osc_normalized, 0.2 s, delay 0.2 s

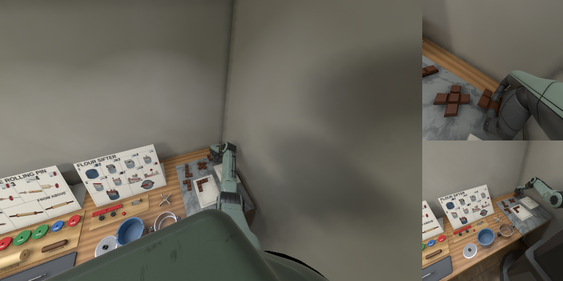R 314 639 45, -14 0 -99, 3 100 0, 9, tips 22 36 129, 24 74 132, 8 54 76, -13 52 68. Base. Head 67 47. Camera 61 74 916, 26 62 -74, 92 -38 0

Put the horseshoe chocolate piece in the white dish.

[-0.061, -0.109, 0.036, 0.000, 0.000, 0.000, 1.00, 0.000, 0.000, 0.000, 0.000, 0.000, 0.000, 0.000, 0.000, 0.000, 0.000, 0.000, 0.000, 0.000, 0.000, 0.000, 0.000, 0.000]
